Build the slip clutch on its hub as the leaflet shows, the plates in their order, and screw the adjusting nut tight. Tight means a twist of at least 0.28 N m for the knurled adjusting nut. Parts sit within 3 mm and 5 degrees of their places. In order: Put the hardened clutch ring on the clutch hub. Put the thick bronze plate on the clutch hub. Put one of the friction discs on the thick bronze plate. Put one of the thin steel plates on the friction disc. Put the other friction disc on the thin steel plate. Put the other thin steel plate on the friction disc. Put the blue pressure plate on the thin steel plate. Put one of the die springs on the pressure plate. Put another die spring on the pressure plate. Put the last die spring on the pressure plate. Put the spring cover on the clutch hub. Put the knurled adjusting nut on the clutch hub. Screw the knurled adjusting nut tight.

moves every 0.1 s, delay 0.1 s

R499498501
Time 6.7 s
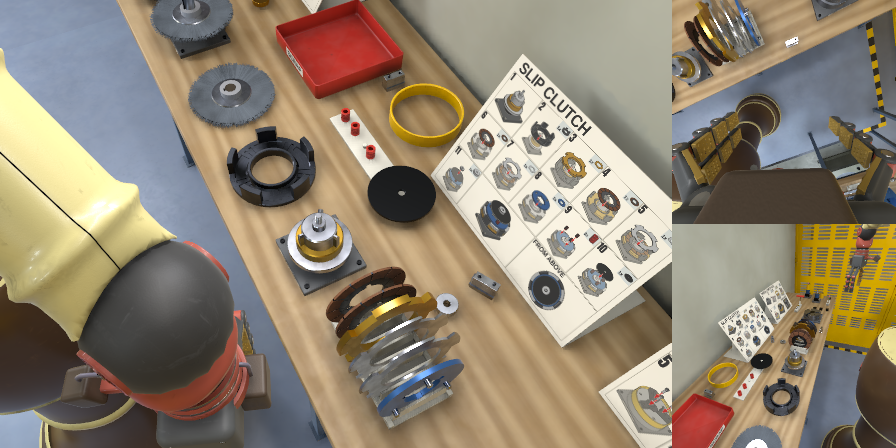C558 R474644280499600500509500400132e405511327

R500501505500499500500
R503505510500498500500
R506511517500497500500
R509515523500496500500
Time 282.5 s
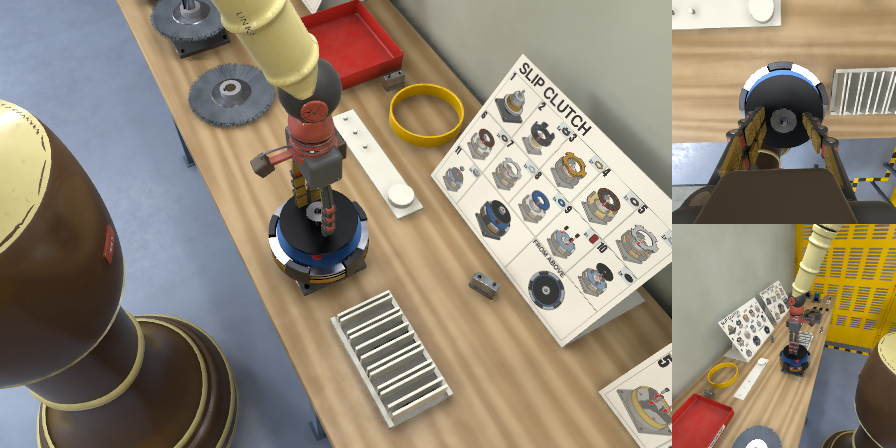C558 R491704384499600500550500413061e441542375

R499499499500469500500
R499499499500469500500
R499499499500476500500
R499498499500488500500
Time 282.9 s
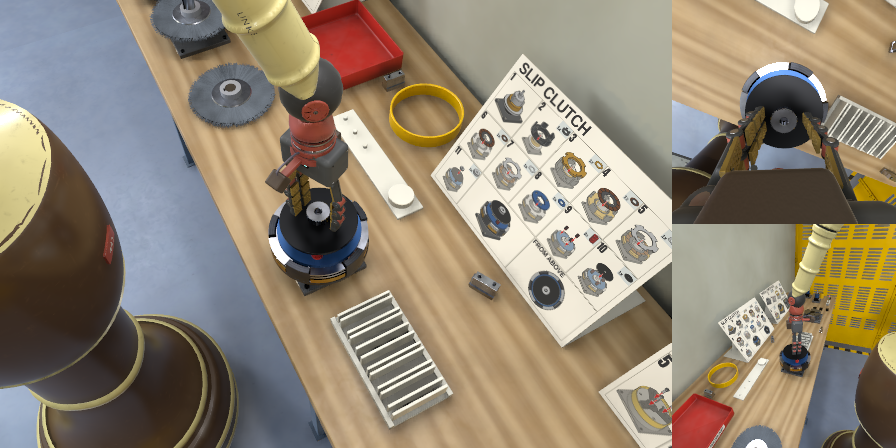C558 R491704384499600499586500449061e441542375

hold
hold
hold
hold
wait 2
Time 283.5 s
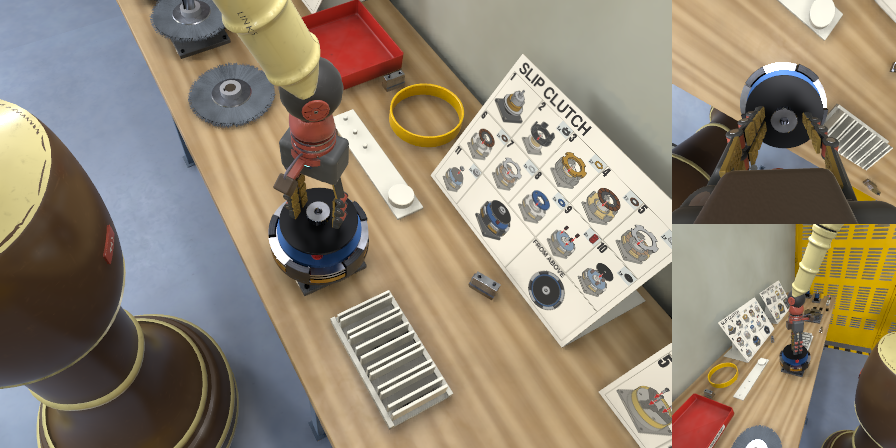C558 R491704384499600499589500454061e441542375

R499499499500500500460
R499499499500500500460
R499498499500500499460
R499498499
hold
R499498499500500500460
R499498499500500500460
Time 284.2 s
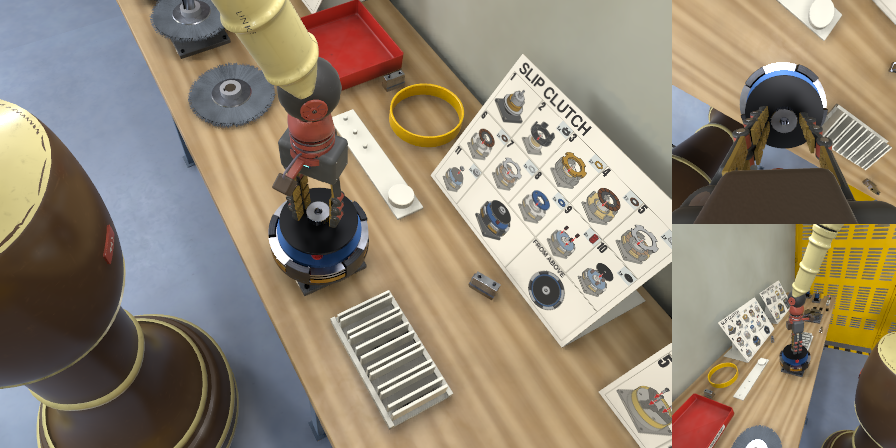C558 R491704384500600499589499454041e441542375

R499499499500500501490
R499499499501500500490
R499499499501500500490
hold
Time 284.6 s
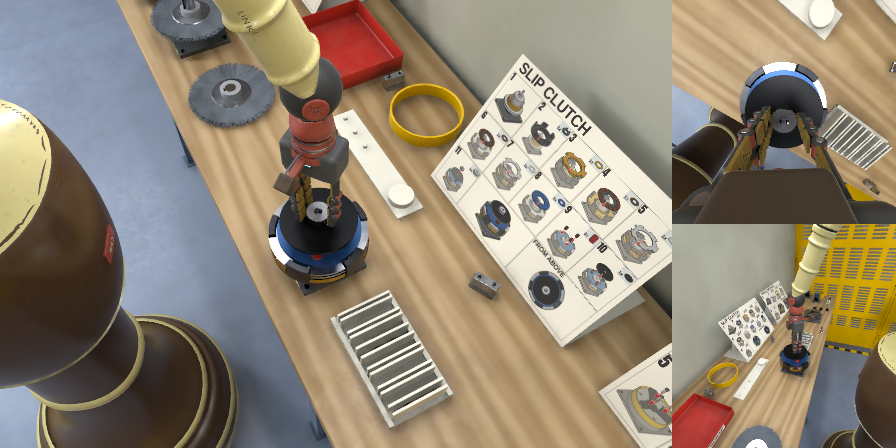C558 R491704384500600499589500454040e441542375

hold
hold
R499498499
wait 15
R499498499500504500500
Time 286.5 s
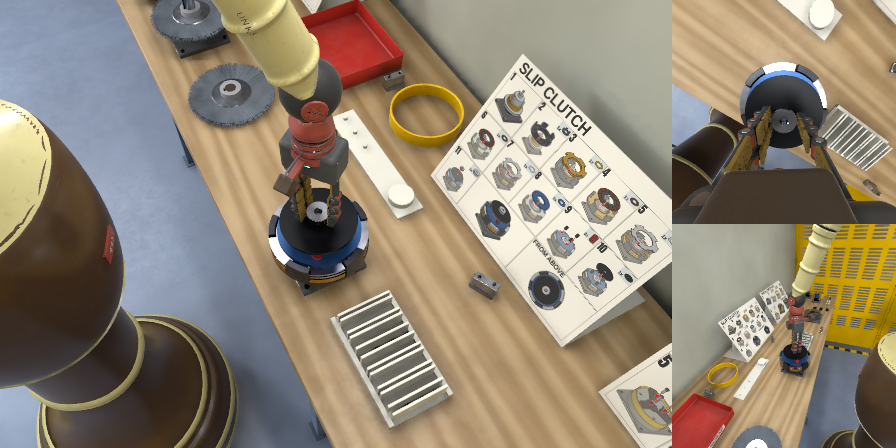C558 R491704384500600499589500454040e441542375

R499498499500510500500
R499498499500514500500
R499498499500516500500
R499498499500516500500
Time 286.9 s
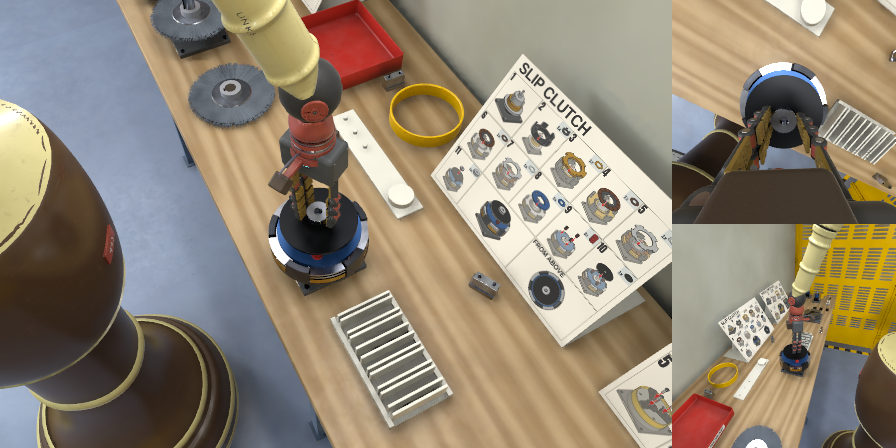C558 R491704384500600499581500441040e441542375

R499498499500515500500
R499498499500515500500
R499498499500516500500
R499498499500516500500
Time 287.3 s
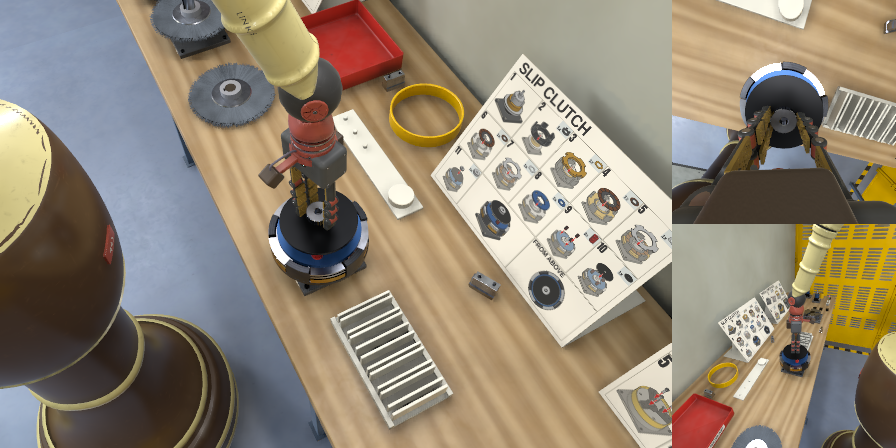C558 R491704384500600500565500424040e441542375

R499498499500515500500
R499498498500515500500
R499498498500516500500
R499498498500516500500
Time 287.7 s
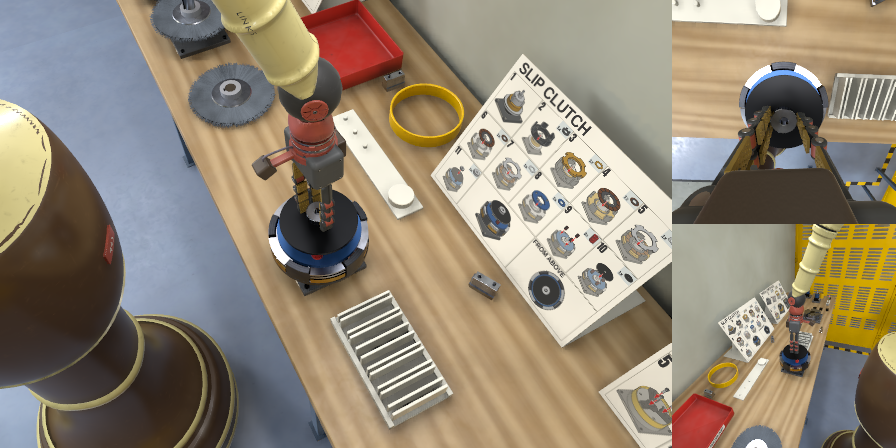C558 R491704384499600500546500411040e441542375

R499498499500515500500
R499498499500515500500
R499498499500516500500
R499498499500516500500
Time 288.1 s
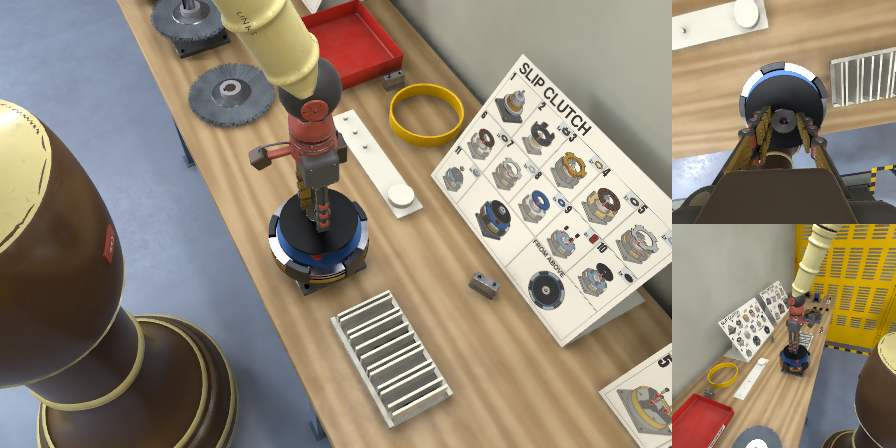C558 R491704384499600500524500403040e441542375

R499498499500515500500
R499498499500512500500
hold
hold
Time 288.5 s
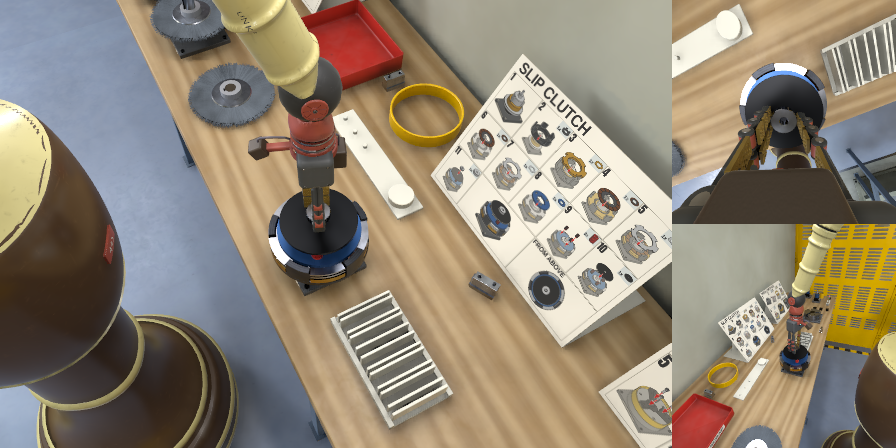C558 R491704384499600500506500400040e441542375

hold
R499498499500508500500
R499498499500523500500
R499498499500533500500
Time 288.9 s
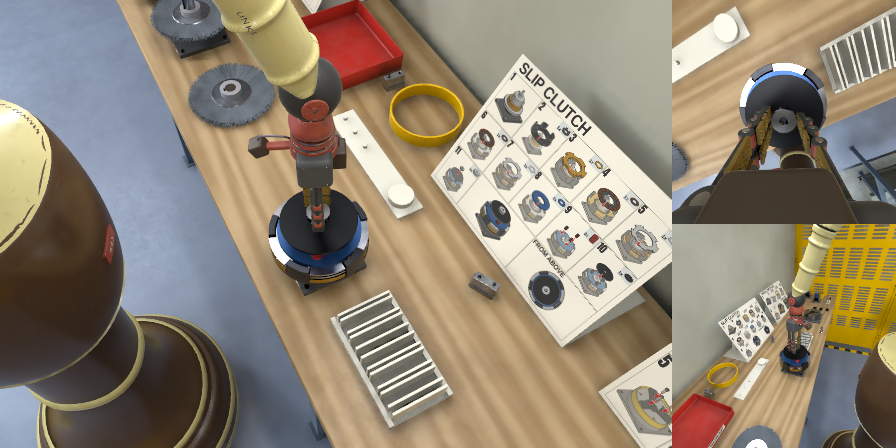C558 R491704384499600500500500400040e441542375

R499498499500536500500
R499498499500536500500
R499498499500536500500
R499498499500536500500
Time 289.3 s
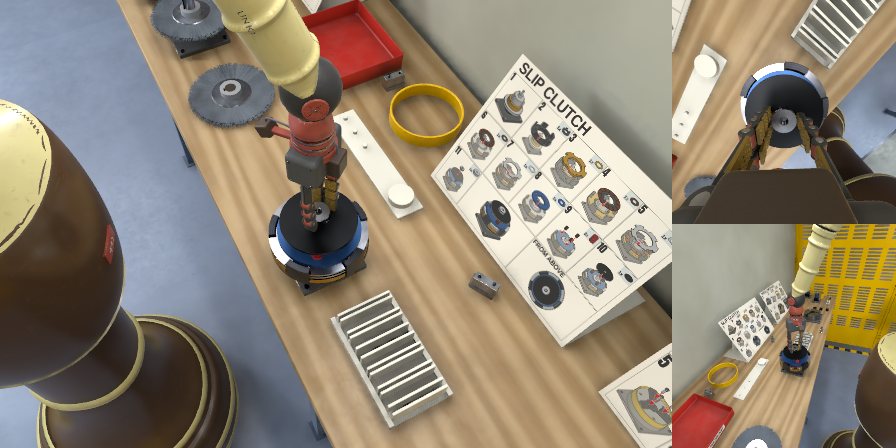C558 R491704384499600500445500416040e441542375

R500498499500536500500
R500498499500536500500
R500498499500537500500
R499498499500537500500
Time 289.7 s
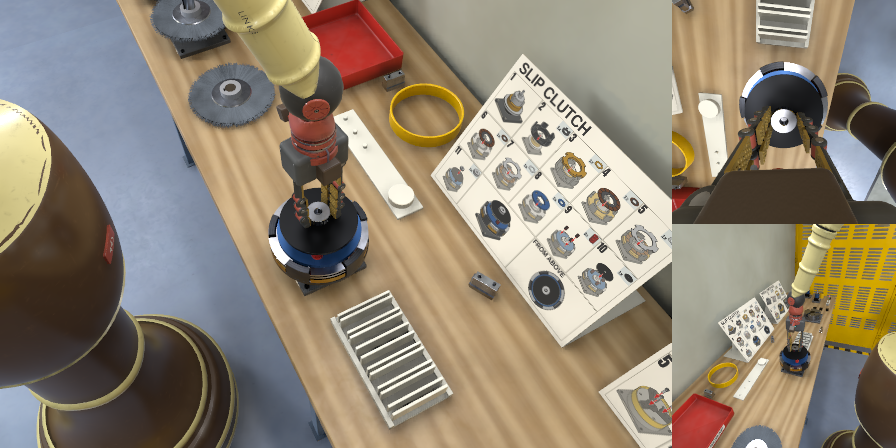C558 R491704384500600501413500450040e441543375

R499498499500536499500
R499498499500536500500
R499498499500536500500
R499498499500536499500
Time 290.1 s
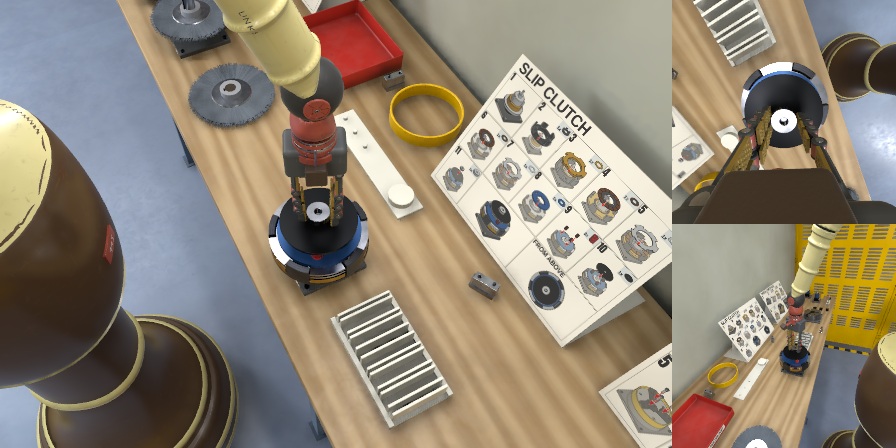C558 R491704384500600501400500503040e441543375

R499498499500536499500
R499498499500537500500
R499498499500537500500
R499498499500528499500
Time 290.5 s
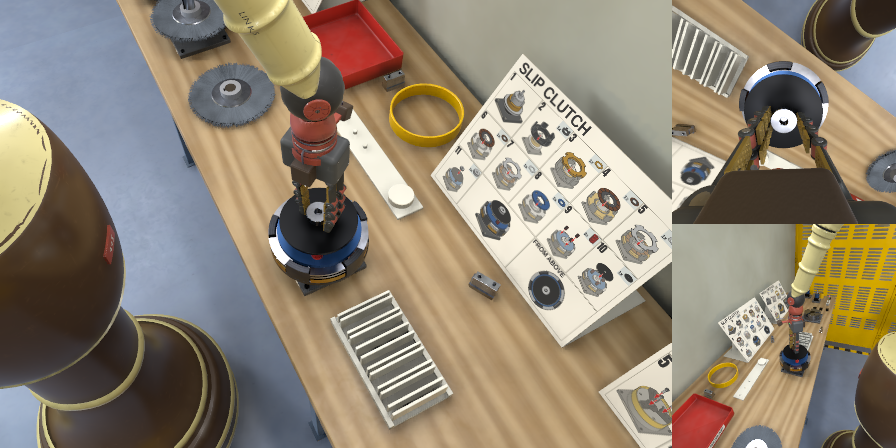C558 R491704384500600500416500554040e441543375

R499498499500513499500
hold
R499498499500500500500
hold
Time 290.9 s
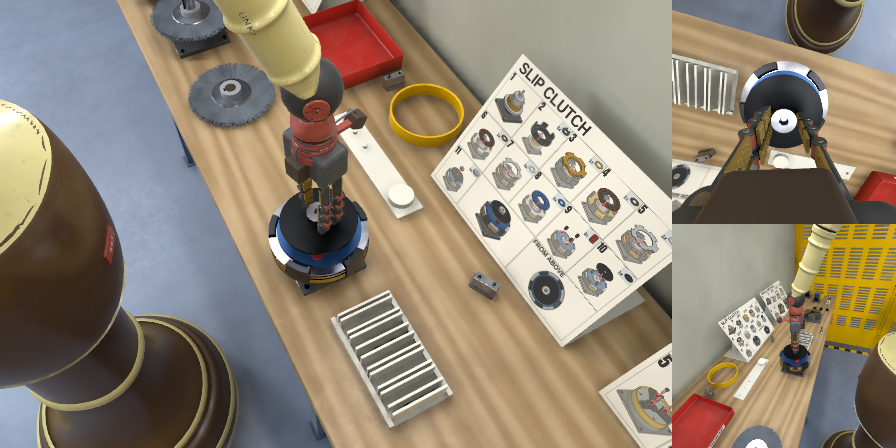C558 R491704384501600500432500574040e441543375

hold
R499498499500500500521
hold
hold
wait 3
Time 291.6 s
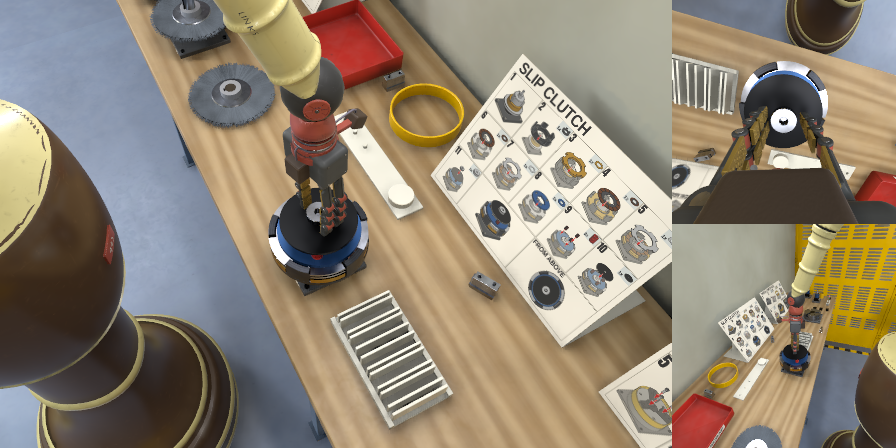C558 R491704384501600500432500574056e441543375

hold
hold
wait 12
R499499499500493500500
R499499499500481500500
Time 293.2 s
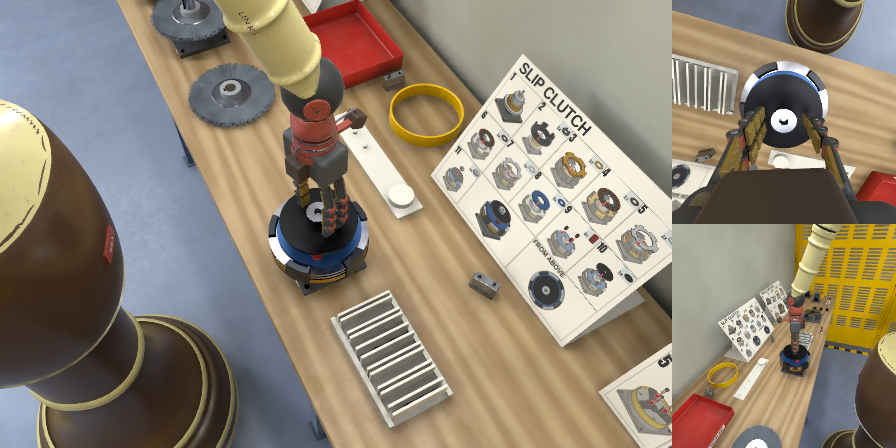C558 R491704384501600500429500571061e441543375

R499498499500472500500
R499498498500469500500
R499498498500469500500
R499499498500469500500
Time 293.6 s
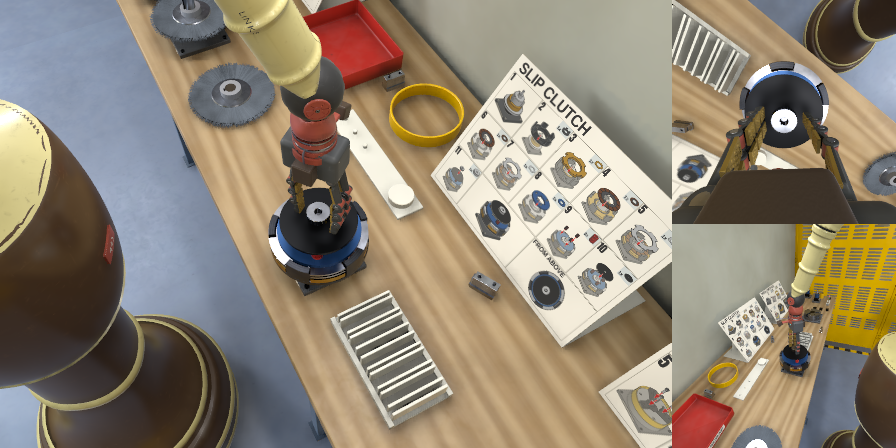C558 R491704384500600500406500534061e441543375

R499499499500469500500
R499498499500469500500
R499498499500469500500
R498498498500469500500
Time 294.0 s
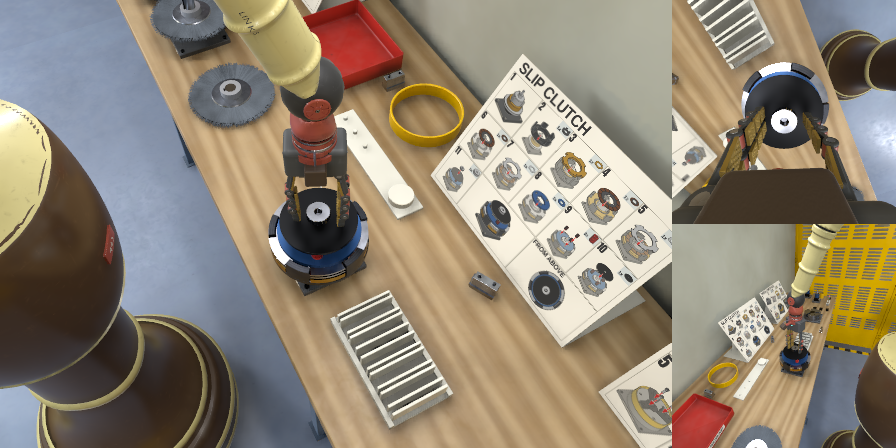C558 R491704384500600500400500494061e441543375

R498499498500469500500
R499498499501469500500
R499498499500470500500
R499498499500470500500
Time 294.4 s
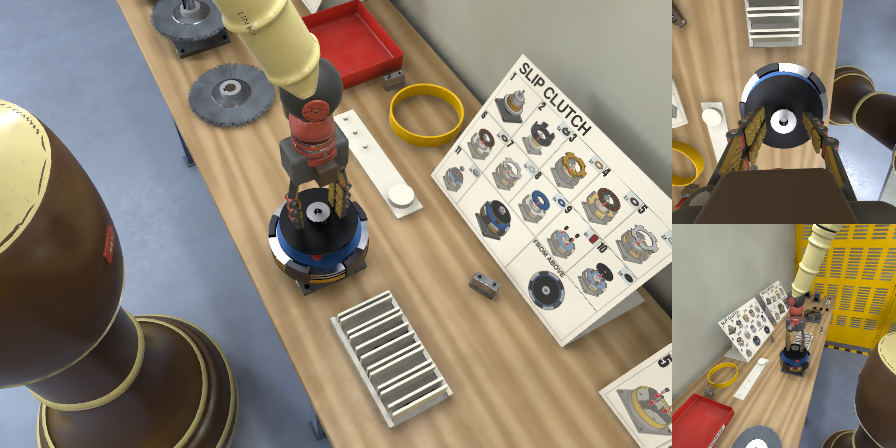C558 R491704384500600501414500450061e441543375

R499499499500469500500
R499499499500469500500
R499499499500469500500
R499498499500469500500
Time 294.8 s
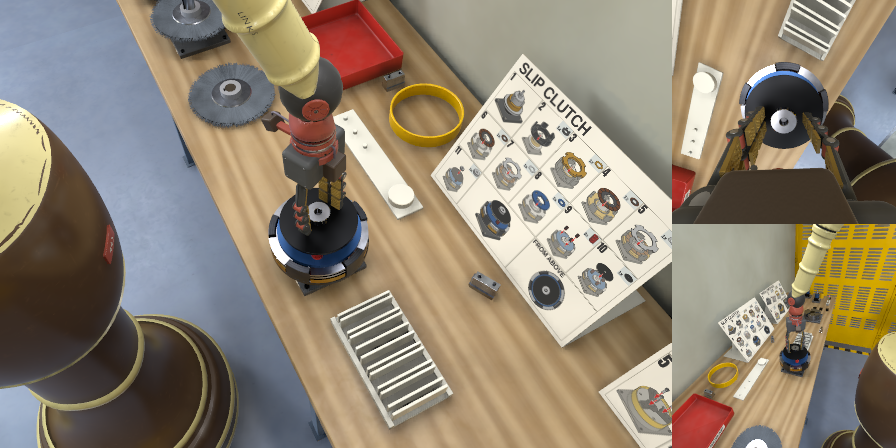C558 R491704384500600500445500416061e441543375

R499498499500469500500
R499498499500469500500
R499499499500469500500
R500499499500469500500
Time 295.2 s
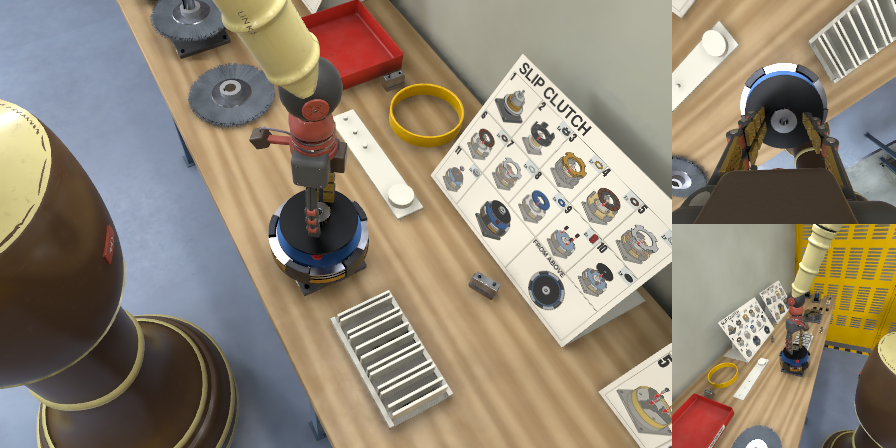C558 R491704384499600500489500401061e441542375

R500498499500470500500
R499498499500470500500
R499498499500469500500
R499498499500469500500
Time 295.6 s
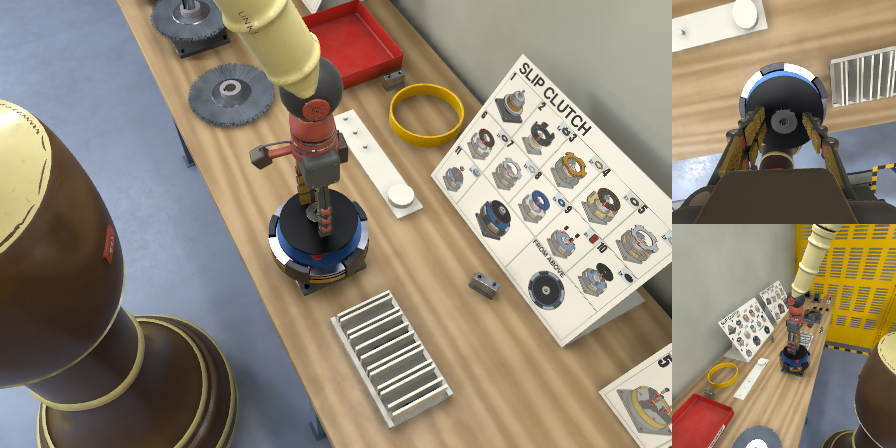C558 R491704384499600499540500408061e441542375

R500498498500469500500
R499499498500476500500
R499499499500488500500
hold
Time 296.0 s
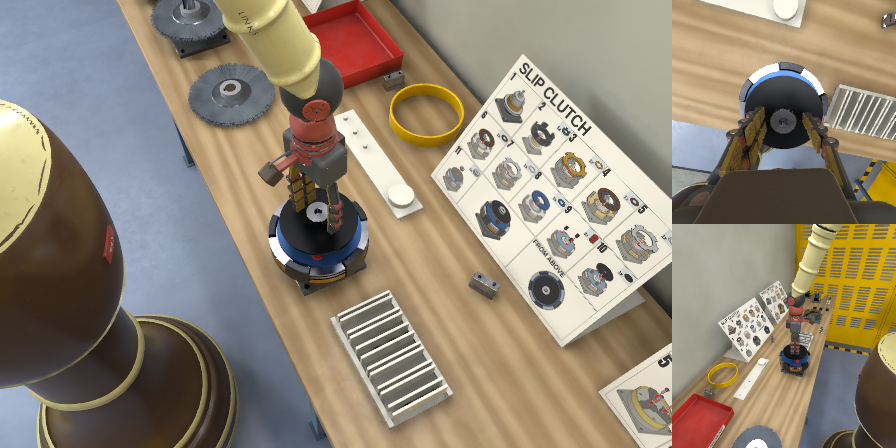C558 R491704384499600499567500426061e441542375

hold
hold
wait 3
R499498499501500499460
R498498499501500499460
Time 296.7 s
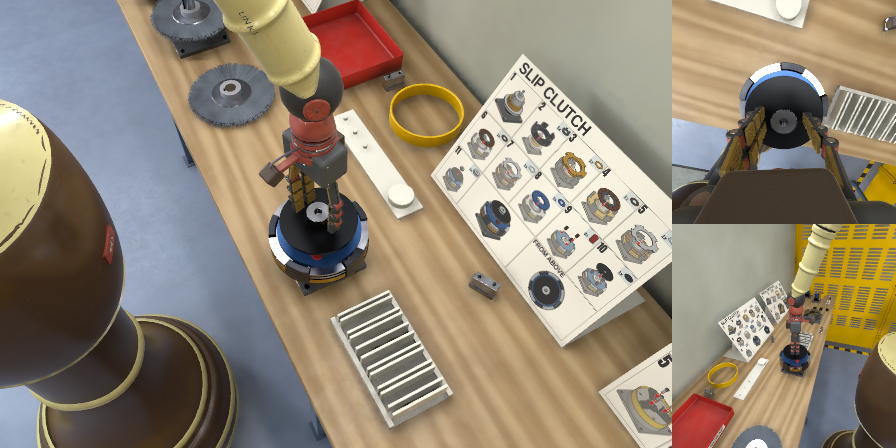C558 R492704384499600499568500427061e441543375

R498498499500500500460
hold
hold
hold
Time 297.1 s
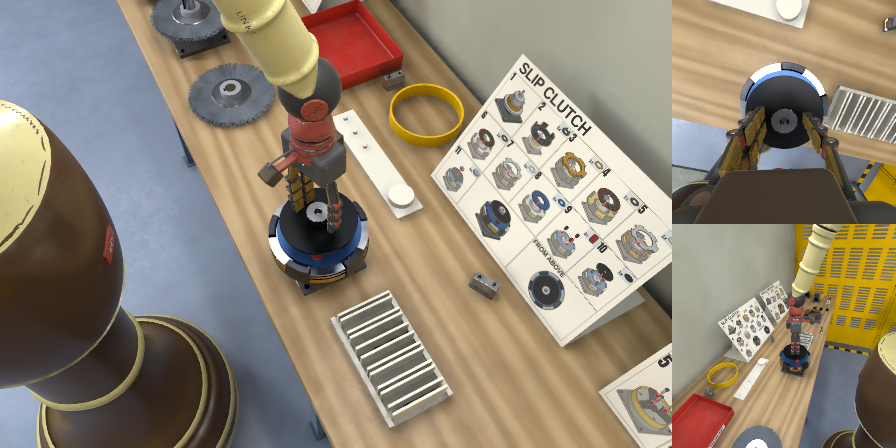C558 R491704384500600499568500427061e441542375

hold
R499499499500500500460
R499499499500500500460
R499499499500500500490
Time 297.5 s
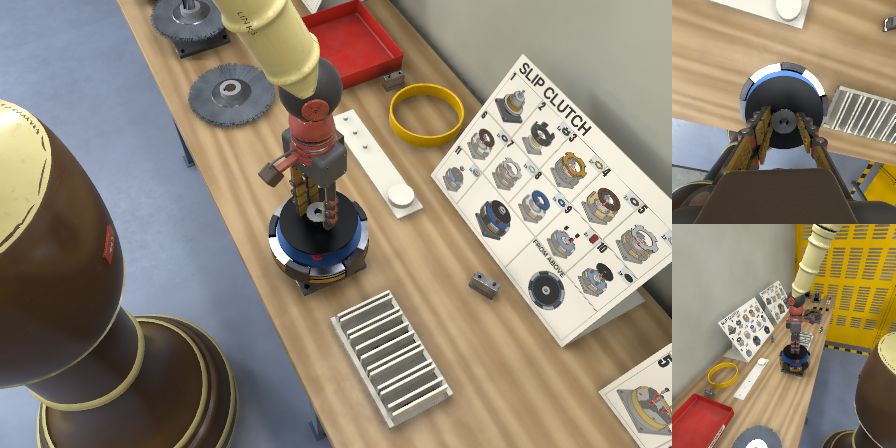C558 R491704384500600499568500427041e441542375

R499499499500500500490
R499499499500500500490
hold
hold
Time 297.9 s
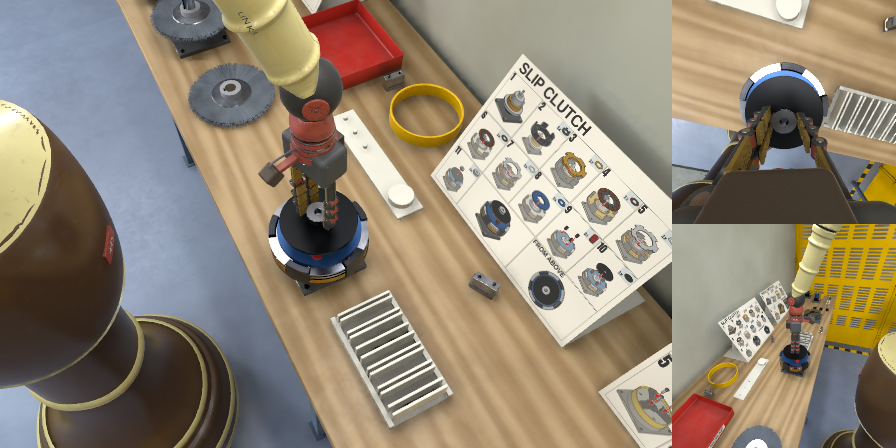C558 R491704384499600499568500427040e441542375

hold
hold
R499498499
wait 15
R499498499500508500500
R499498499500523500500
R499498499500533500500
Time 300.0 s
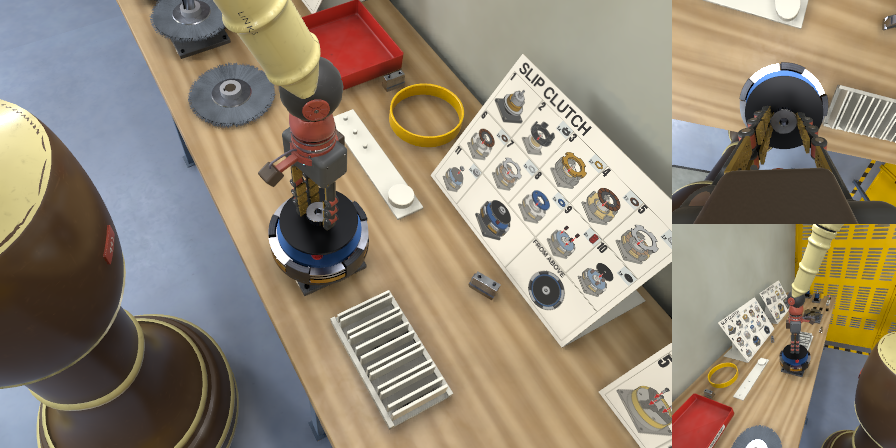C558 R491704384499600499565500424040e441542375

R499498499500535500500
R499498499500535499500
R499498499500536499500
R499498499500536500500
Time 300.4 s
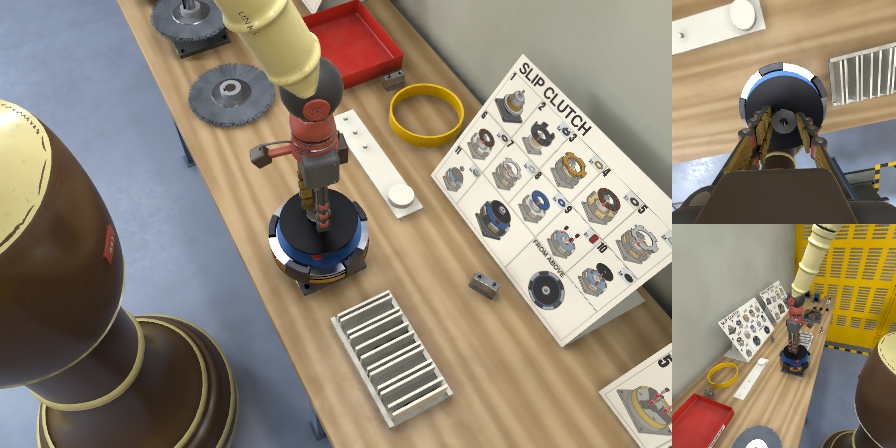C558 R491704384499600500513500401040e441542375

R499498499500536500500
R499498499500536500500
R499498499500536500500
R499498499500536500500
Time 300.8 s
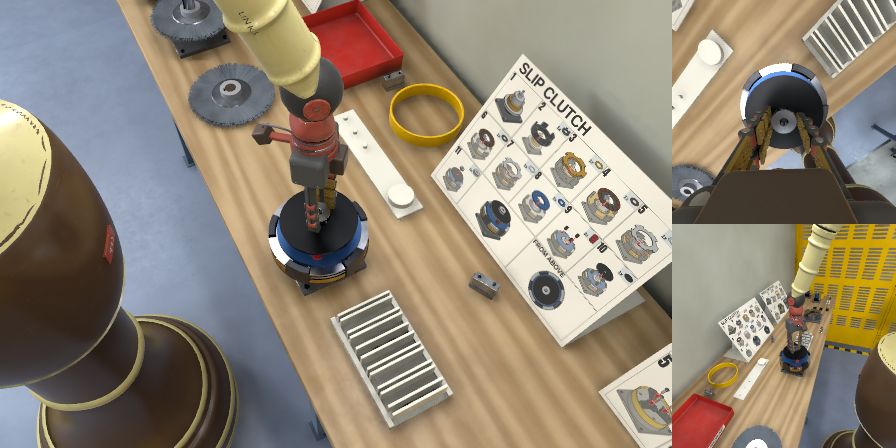C558 R491704384499600500466500406040e441543375

R499498499500535500500
R499498499500535499500
R499498499500536499500
R499498499500536500500
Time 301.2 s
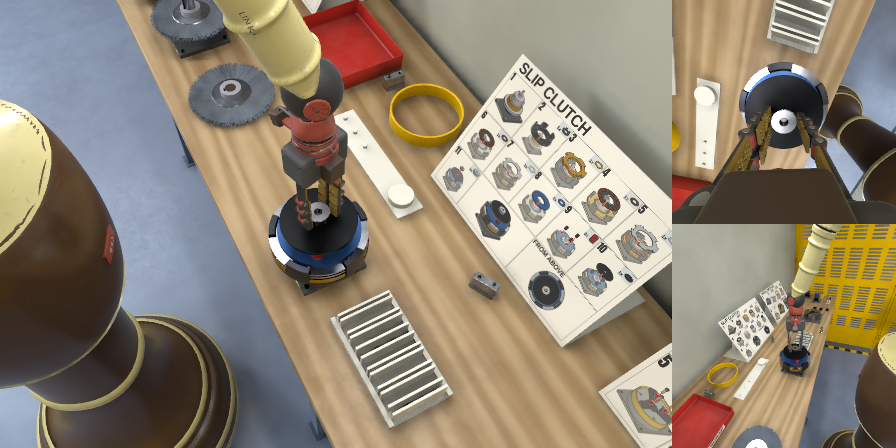C558 R491704384500600500419500441040e441543375

R499498499501536500500
R499498499501536500500
R499498499500536500500
R499498499500536499500
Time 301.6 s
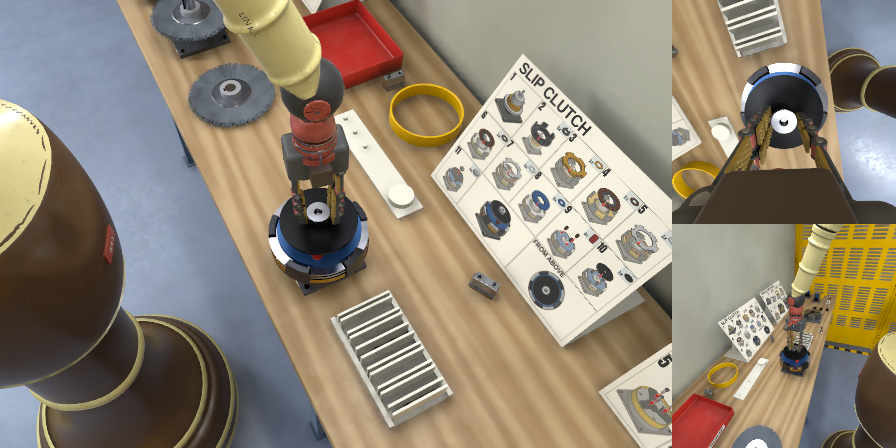C558 R491704384500600501400500491040e441543375

R499498499500536499500
R499498499500535500500
R499498499500527500500
R499498499500514500500
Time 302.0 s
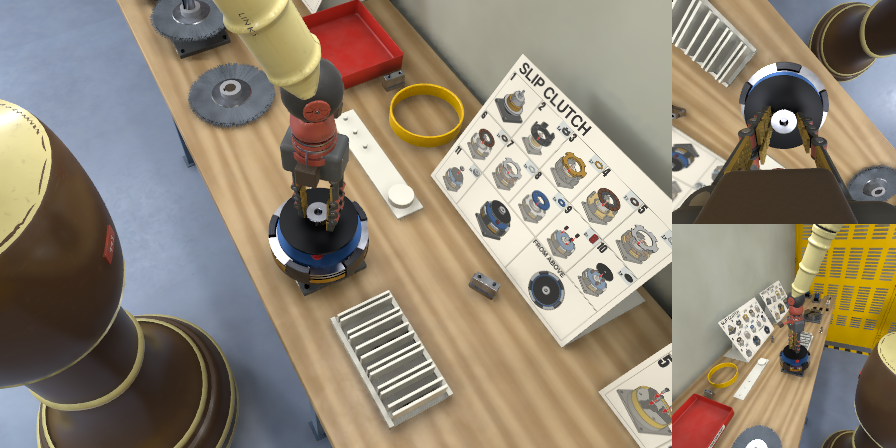C558 R491704384500600501407500537040e441543375

hold
hold
R499498499500500500521
hold
hold
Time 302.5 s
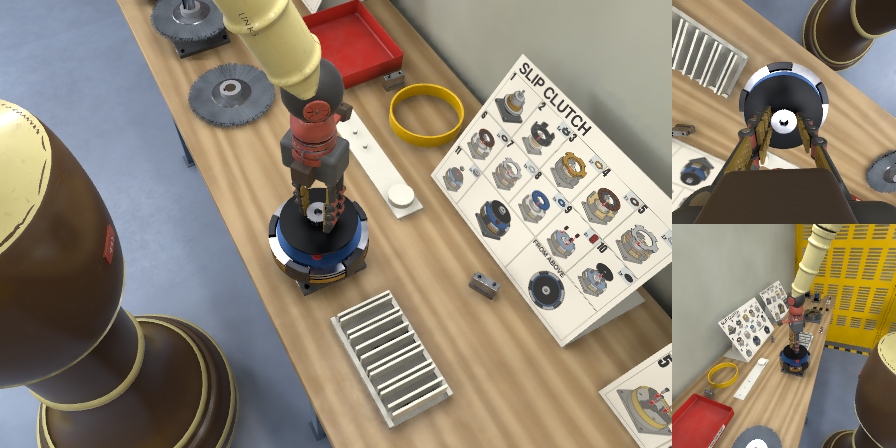C558 R491704384500600501412500548040e441543375

hold
hold
hold
hold
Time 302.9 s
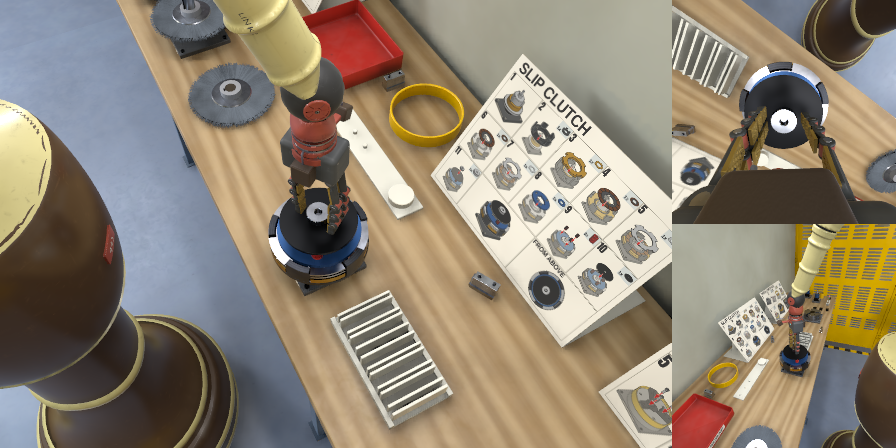C558 R491704384500600500412500548062e441543375

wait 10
R499498499500500500495
hold
hold
R499498498500500499505
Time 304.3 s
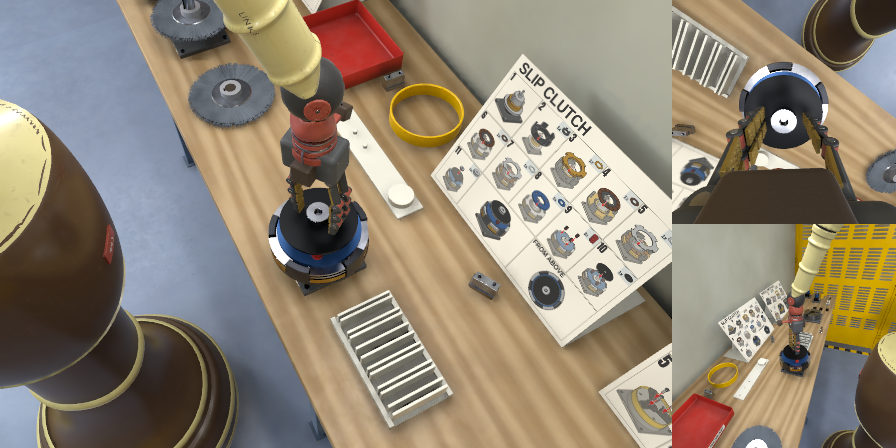C558 R491704384500600500412500548061e441543375

R499498498500500499514
hold
hold
R499498499501500500496
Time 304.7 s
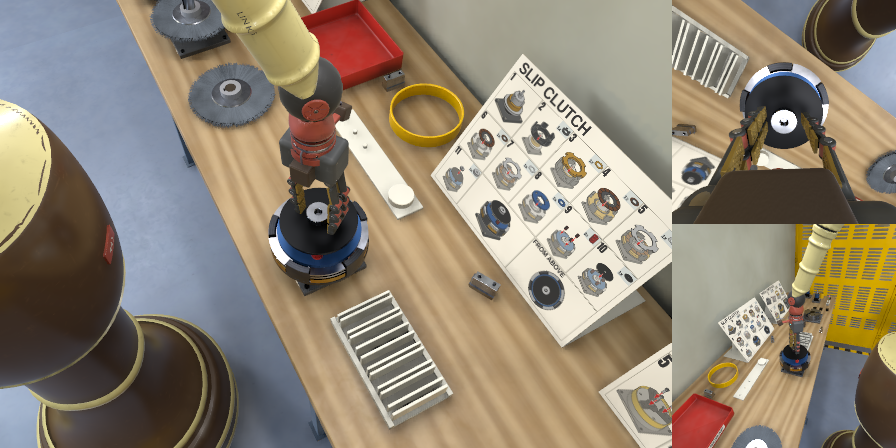C558 R491704384501600500412501548057e441543375

hold
R499497500500500500500
R499498500
hold
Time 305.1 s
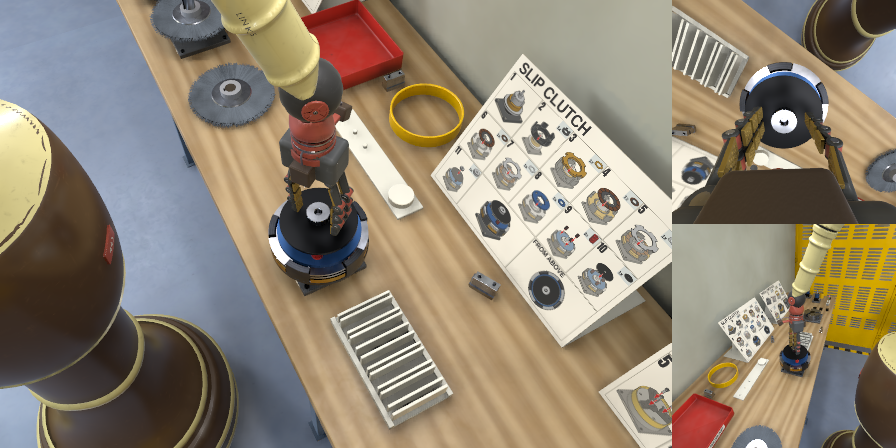C558 R491704384501600501412500548064e440542375

hold
hold
hold
R499498498500500500460
R499498499500500500460
